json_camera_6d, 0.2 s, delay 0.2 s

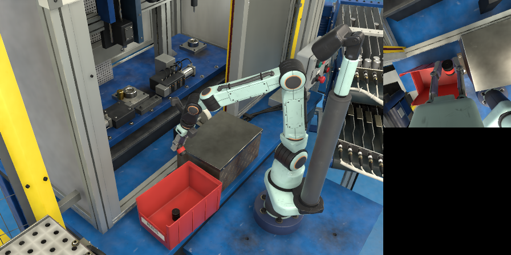R -42 52 1220, -26 59 76, 68 -45 58, 25. Camera 1017, 0 -78 -63
{"arm": {"position": [-0.042, 0.052, 1.220], "rotation": [-0.688, -0.669, 0.282, 0.678, -0.453, 0.579], "gripper": 0.025}}

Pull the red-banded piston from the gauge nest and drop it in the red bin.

{"arm": {"position": [-0.011, 0.147, 1.184], "rotation": [-0.715, -0.547, 0.436, 0.691, -0.457, 0.560], "gripper": 0.016}}
